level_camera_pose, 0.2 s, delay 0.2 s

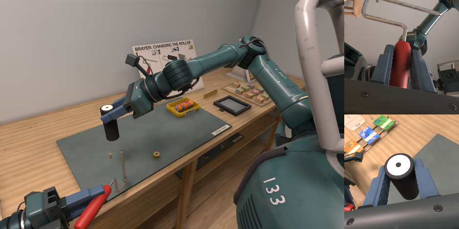R -149 281 421, -84 54 -6, -7 0 100, 34. L -136 396 260, 85 -3 52, -3 -100 0, 24. Base. Camera 1301, 4 54 84, 100 -7 0
R463570355416554494493500600034 L466599315585497552497400500024 B500500500

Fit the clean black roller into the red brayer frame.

R471561341419553523527500596024 L466599315585497552497400500009
